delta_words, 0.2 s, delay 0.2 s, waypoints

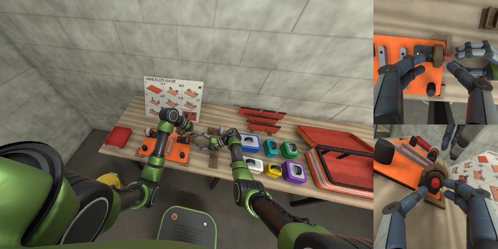R 61 761 450, -94 13 31, 15 -66 73, 28, tips 0 -23 146, 12 22 146, -12 22 146. L -3 692 456, 5 97 25, 98 0 -20, 38, tips 0 28 146, 12 -27 147, -12 -27 147. Base. Head 12 53. Camera 1664, 0 80 60, 100 0 0

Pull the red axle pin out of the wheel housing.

R left 8 down 3 away 1 tipaway 0 open 1t500499500i500499500m500499500 L right 0 close 1t500501500i500500500m500500500 B500499500 E498498
